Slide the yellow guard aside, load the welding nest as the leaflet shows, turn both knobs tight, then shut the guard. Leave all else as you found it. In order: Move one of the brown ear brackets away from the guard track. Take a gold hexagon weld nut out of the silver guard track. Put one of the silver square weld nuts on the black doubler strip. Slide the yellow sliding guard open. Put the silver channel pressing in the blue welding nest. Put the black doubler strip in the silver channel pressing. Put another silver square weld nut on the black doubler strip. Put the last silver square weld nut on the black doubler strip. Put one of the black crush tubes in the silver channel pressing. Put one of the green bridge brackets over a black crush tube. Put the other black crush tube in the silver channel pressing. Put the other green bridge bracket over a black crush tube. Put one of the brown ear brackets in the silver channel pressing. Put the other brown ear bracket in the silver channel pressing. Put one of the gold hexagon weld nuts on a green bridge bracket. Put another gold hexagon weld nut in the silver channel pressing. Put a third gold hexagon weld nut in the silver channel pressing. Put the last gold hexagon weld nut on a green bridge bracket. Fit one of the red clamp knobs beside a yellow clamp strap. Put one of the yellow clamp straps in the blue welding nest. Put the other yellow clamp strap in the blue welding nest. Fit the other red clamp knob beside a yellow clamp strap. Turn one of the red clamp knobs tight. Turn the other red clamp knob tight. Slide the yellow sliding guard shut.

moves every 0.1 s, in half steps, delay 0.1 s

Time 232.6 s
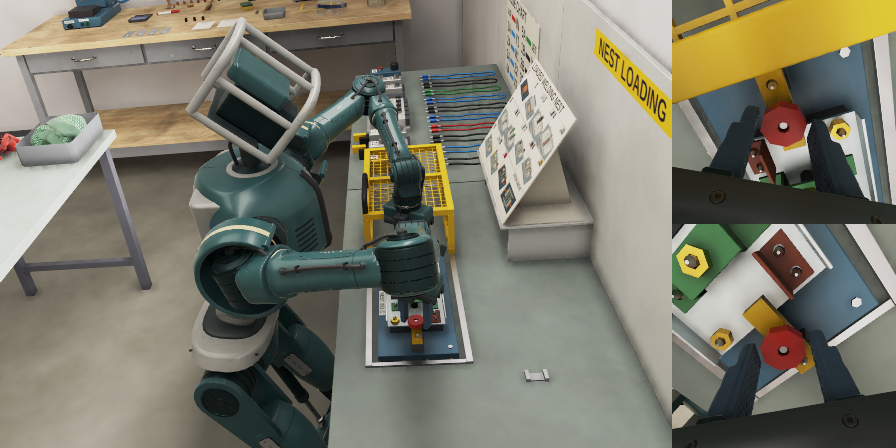C532 R518733513499600501586501449041e512646445 L522733579501600500582499443042e505657649

R500500500500500500460
hold
R500500500500506500500 L500500500500508500500
R500500500500542500500e500490504 L500500500500544500500
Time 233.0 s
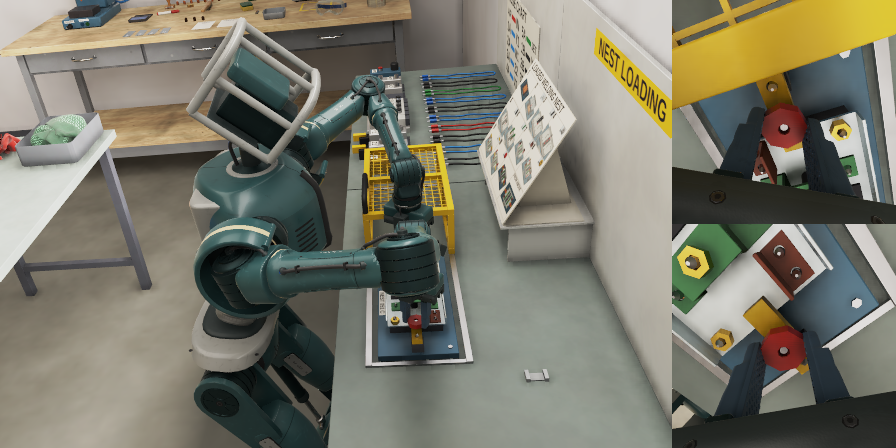C532 R519733513499600501586501449032e512646445 L522733579501600500582499442033e505657649

R500500500500584500500 L500500500500582500500
R500500500500606500500 L500500500500604500500e502492498
R500500500500608500500 L500500500500610500500
R500500500500608500500 L500500500500610500500
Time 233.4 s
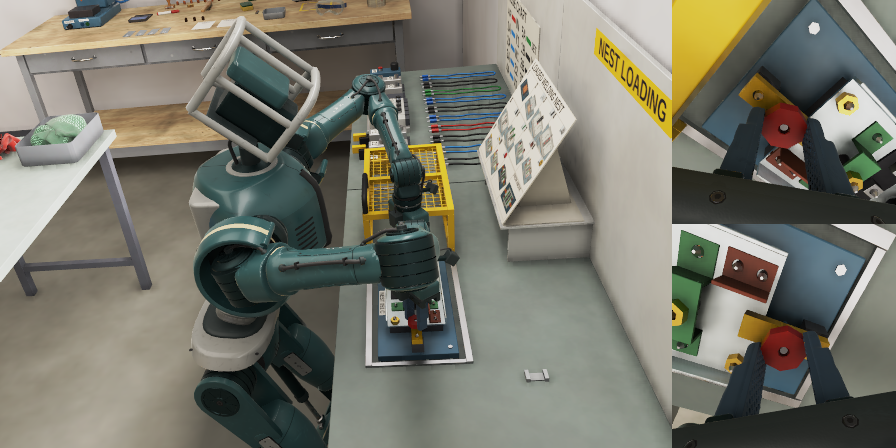C532 R519733513500600501543501410032e512645446 L522733579501600500536499407033e505656649

R500500500500610500500e498490506 L500498500500610500500
R500500500498610502500 L500498500500610500500e500494498
R500500498498610502500 L500498500500610500500
R500500498500610502500 L500498500500610500500
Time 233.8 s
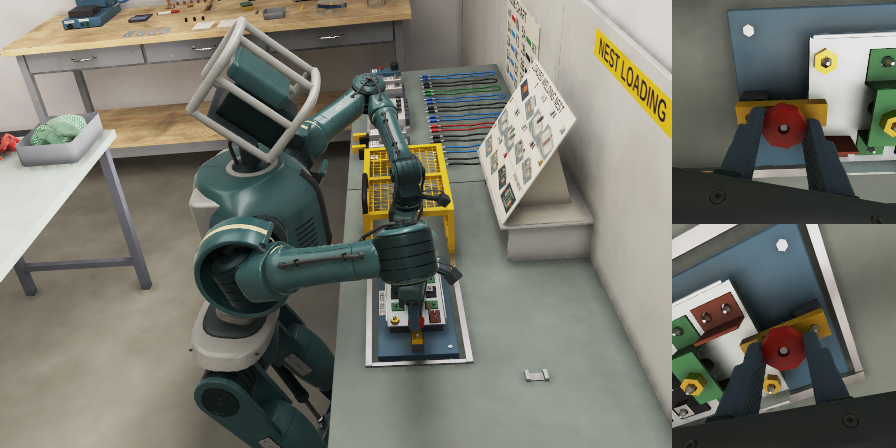C532 R519733513500600501467501406032e511643447 L522733579500600499459499409033e505656649

R500500498498610502500e500488508 L500498500500608500500e500494500
R500500498498610502500 L500498502500610500500
R500500498498610502500 L500498502500610500500
R500500498498610502500 L500498502500610500500e498494500
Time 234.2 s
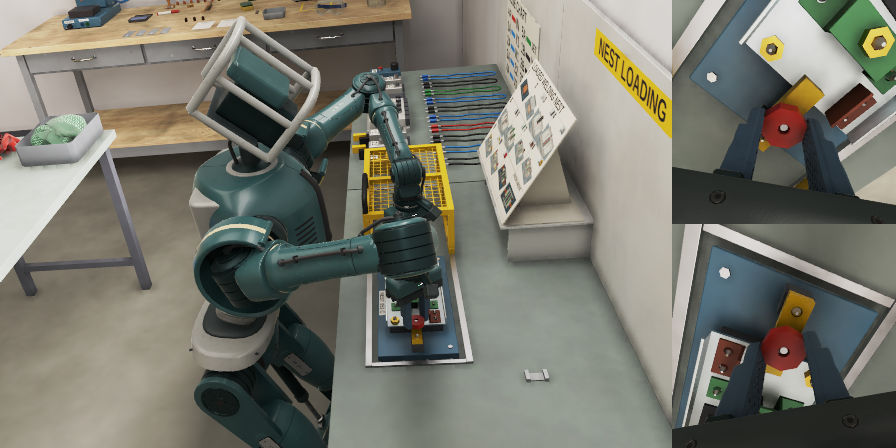C532 R519733513500600501410500457032e511641448 L522734579500600499407499464033e506655649

R500502498498602502500e498486510 L500498502500602498500
R500500498500566502500 L498498502500566500500
R500500498500528502500 L500498502500526500500
hold
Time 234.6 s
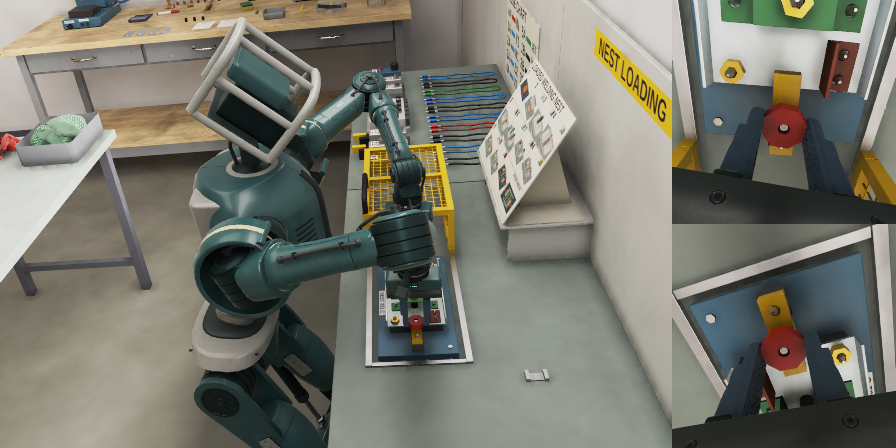C532 R519733513500600501401500513032e511638450 L522734579499600500402500522033e506654648

hold
R498500498500542502500 L500498502500542500500
R498500498500586502500 L500498502500586500500
R498500498498608504500e500486512 L500498502500608500500e498496502
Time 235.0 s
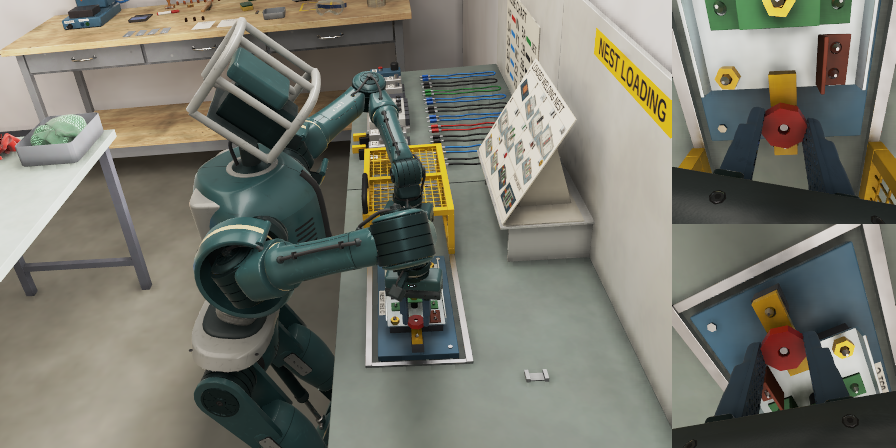C532 R519733513501600501403500525032e511638450 L522734579499600500405500532033e506654648

R498502498500608504500 L500498502500610500500
R498500498500608502500 L500498502498610500500
R498500498500610502500 L500498502498608500500e496494502
R498500498500610502500 L500498502500608500500
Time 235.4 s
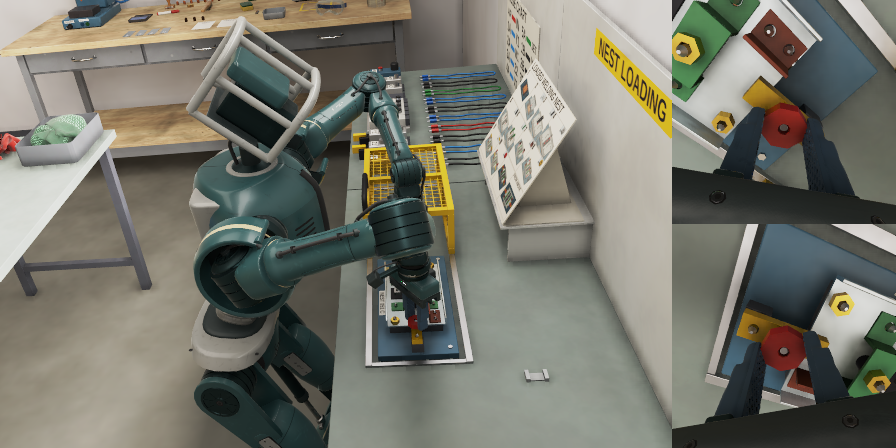C532 R519734513500600500456500590032e510635452 L522734579499600500464500593033e506654648

R498500500500610502500e496480516 L500498502500610498500
R498500500500610502500 L500498502500610498500
R498500500500610502500 L500498502500610500500
R498500500502610502500 L500498502498610500500e496494502
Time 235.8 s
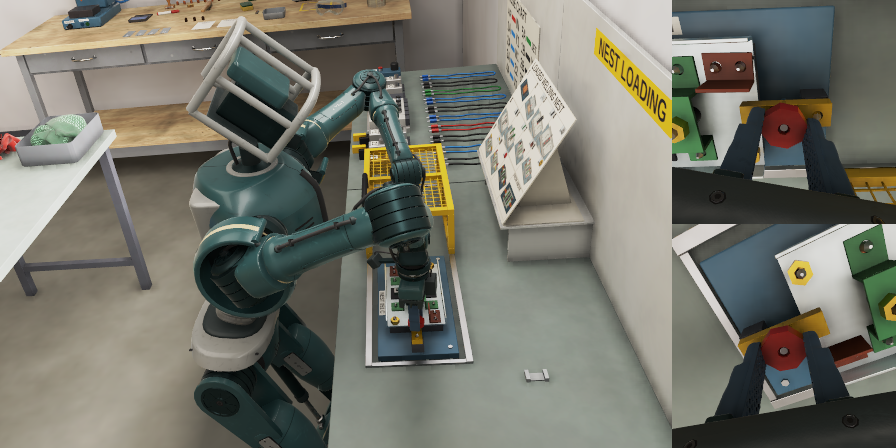C532 R519734513500600500533500594032e509631456 L522734579500600500541500591033e506653648

R498500500502610502500e494478520 L500498502498602500500
R498500500500610502500 L500498502500566500500
R498500500500602502500
R498500500500566502500 L500498502500504500500
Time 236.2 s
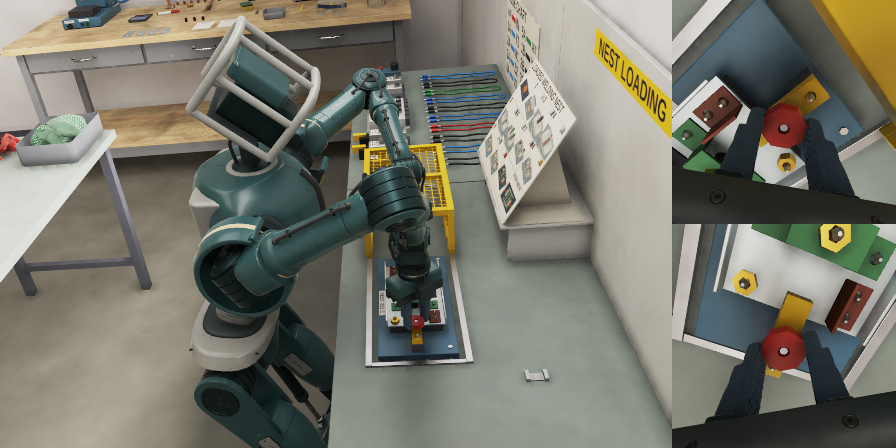C532 R519734513500600500590500543032e508626460 L522734579500600500584500554033e506652648

hold
hold
hold
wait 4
R498500500500500502514 L500498502500498500515
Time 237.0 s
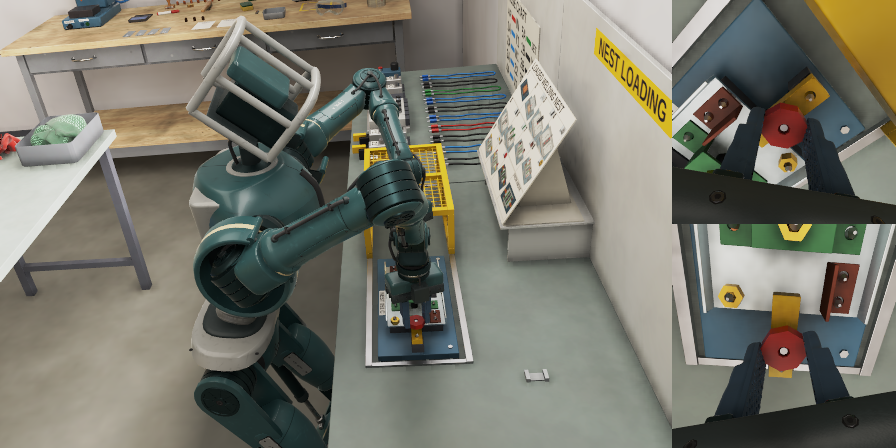C532 R519734513500600500597500525032e508625462 L522734579500600500585500553033e506652648

R498500500500500502509 L500498502500498500509
hold
hold
R500500500500478500500 L500500500500476500500
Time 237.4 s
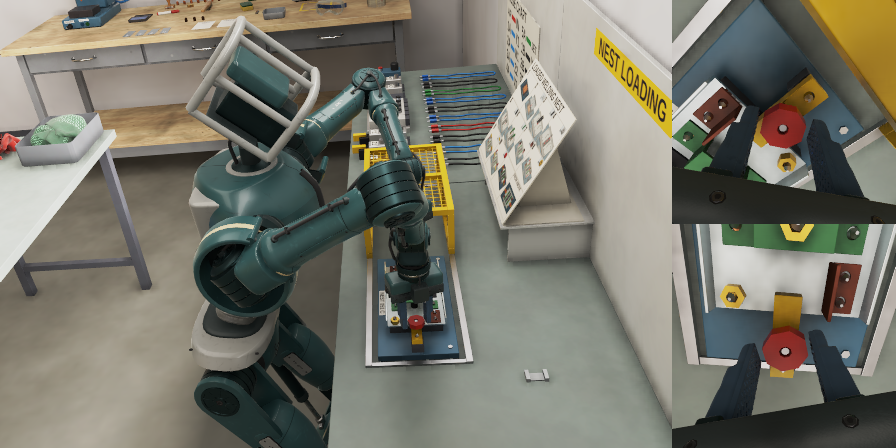C532 R518734513499600500597501525041e508625462 L522733580500600500584500554042e506652648

R500500500502436500500 L500500500500436500500
R500500500502404500500 L500500500500404500500e496522508
R500498500500392498500 L500500500500392500500
R500498500500390498500e504518482 L500500500500390500500
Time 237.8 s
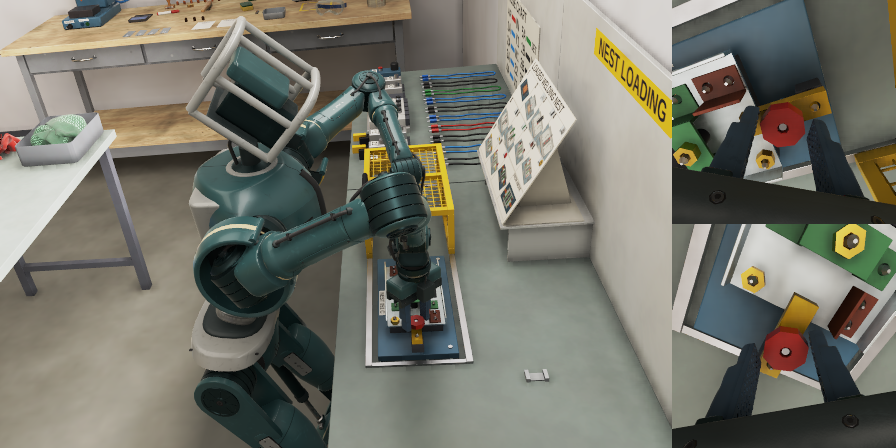C532 R518734513499600501580500560041e509628458 L522733580500600500558500582042e506654649

R500500500500390500500 L500500500500390500500
R500502500500390500500 L500500500500390500500
R500500500502390500500 L500500500500390500500e500502500
R500500500502390500500 L498500500500392500500
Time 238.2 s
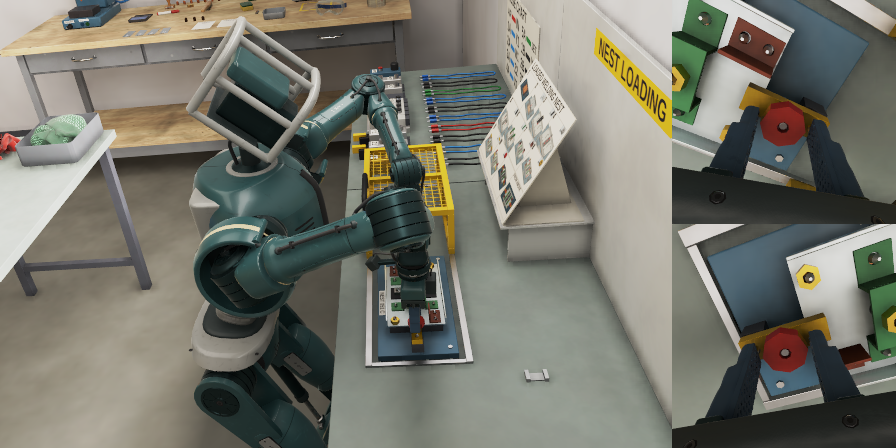C532 R518734513499600500504500600041e510632455 L522733580500600500473500596042e505656649

R500500500502392498500e502512490 L500500500500392500500
R500500500500392498500 L500500500500390502500
R500500500500390498500 L500500500500390502500
R500500500500390500500 L500500500500390500500e500500500
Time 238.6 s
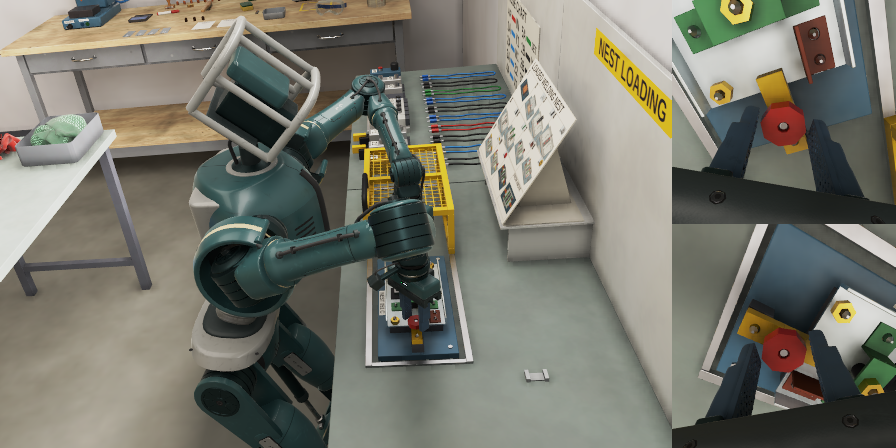C532 R518733513500600500440500580041e510635452 L522733579500600500418500558042e505657649

R500500500500390500500 L500500498500390500500
R500500500500392500500 L500500498500392500500
R500500502502390500500e500512492 L498502500500390500500e500502500
R502500500500390500500 L500500500500390500500
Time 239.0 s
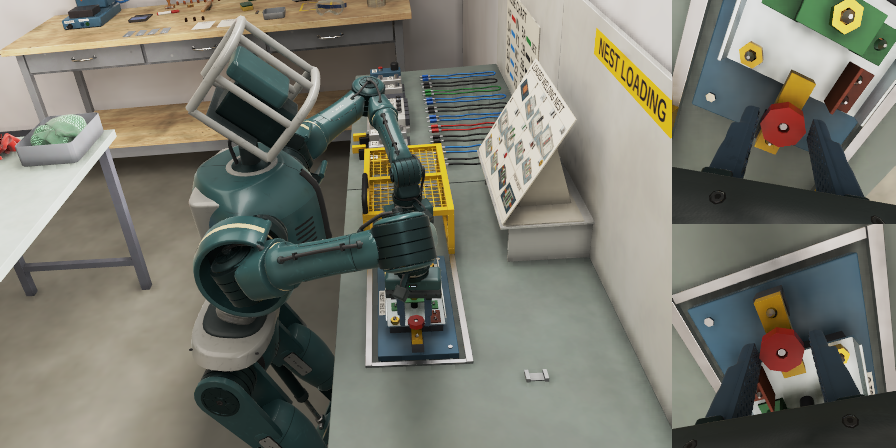C532 R518734513500600500400500504041e511639450 L522733579500600499404500474042e505657649

R500500500500390500500 L500498500500390500500
R500500500500392500500e502510492 L500500500500392502500
R500500498502392500500 L502500500500392500500
R498500500502390500500 L500500500500390500500e500500500
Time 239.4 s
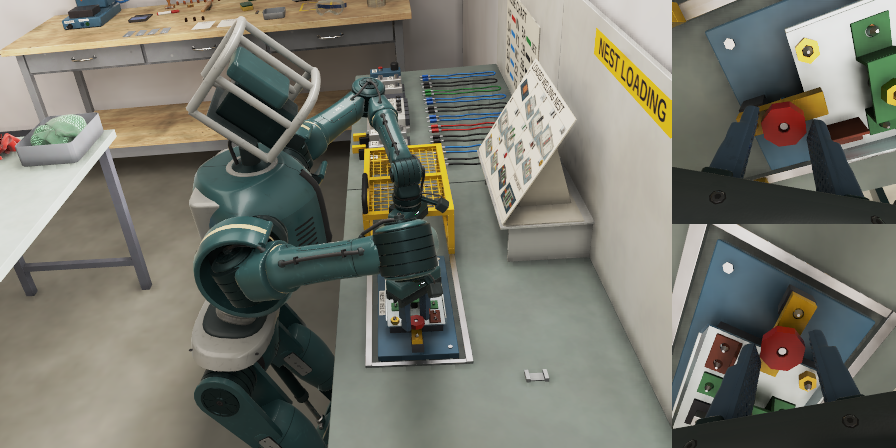C532 R518734513500600500420500440041e511641448 L522733579500600499442500418042e505658650

R498502500500390500500 L500500500500390500500
R500500500500390498500e500506498 L500500500500390500500
R502500500500392498500 L500500500500390500500e498502504
R500500500500392500500 L500500500500390500500
